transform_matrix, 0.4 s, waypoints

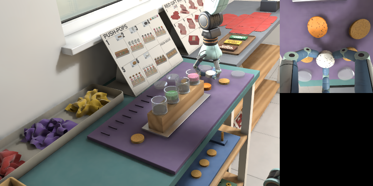R 408 -138 38, 0 0 -100, 83 -55 0, 39, tips 0 -30 135, 23 12 132, -23 12 132. Base. Camera -99 985 651, 55 -68 -48, -81 -58 -10
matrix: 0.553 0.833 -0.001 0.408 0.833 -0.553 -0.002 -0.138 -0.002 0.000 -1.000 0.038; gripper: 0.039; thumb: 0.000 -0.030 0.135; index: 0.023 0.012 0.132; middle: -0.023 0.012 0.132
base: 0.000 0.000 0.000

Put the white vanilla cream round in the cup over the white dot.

matrix: 0.553 0.833 -0.002 0.406 0.833 -0.553 -0.002 -0.022 -0.003 -0.001 -1.000 0.140; gripper: 0.024; thumb: 0.000 -0.024 0.132; index: 0.013 0.007 0.127; middle: -0.012 0.007 0.126
